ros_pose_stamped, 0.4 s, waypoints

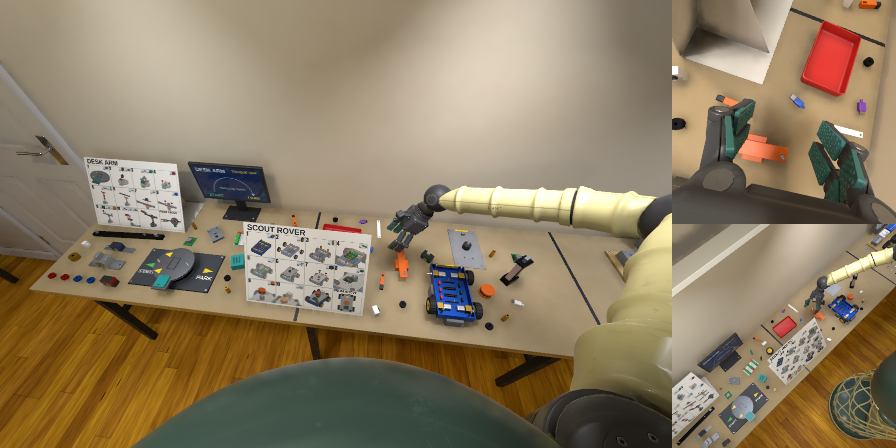R 713 -344 904, 11 43 -89, 96 -27 -1, 80. Base. Camera 129 -18 1675, 66 -12 -74, -18 -98 0
pose: {position: {x: 0.7134, y: -0.3438, z: 0.9043}, orientation: {x: -0.777, y: -0.587, z: -0.180, w: 0.143}}
gripper: {position: 0.0805}
base: {forward: 0.0000, left: 0.0000, turn_left: 0.000}

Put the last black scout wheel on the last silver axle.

pose: {position: {x: 0.7752, y: -0.2013, z: 0.9044}, orientation: {x: -0.767, y: -0.587, z: -0.205, w: 0.158}}
base: {forward: 0.0001, left: 0.0000, turn_left: 0.000}
